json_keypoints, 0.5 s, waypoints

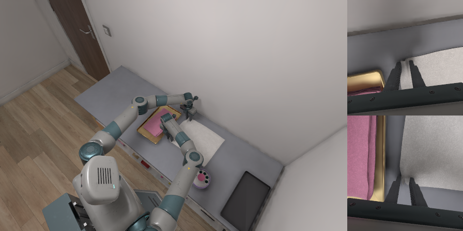R 549 223 15, 1 -6 -100, 18 -98 7, 26. L 783 264 15, 6 -5 -100, 17 -98 6, 26. Base. Camera 168 -297 1283, 35 44 -83, 76 -65 -1
{"right": {"points": [547.5, 230.5, 134.4, 545.0, 245.2, 13.1, 553.4, 200.2, 16.2]}, "left": {"points": [775.7, 270.5, 134.4, 787.3, 242.0, 16.2, 779.4, 286.7, 13.4]}, "base": [0.0, 0.0, 0.000]}

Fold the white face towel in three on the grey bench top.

{"right": {"points": [550.0, 219.1, 133.6, 548.9, 229.1, 12.9, 554.9, 196.9, 14.6]}, "left": {"points": [777.2, 259.2, 133.3, 787.8, 238.1, 14.5, 782.0, 270.9, 12.8]}}
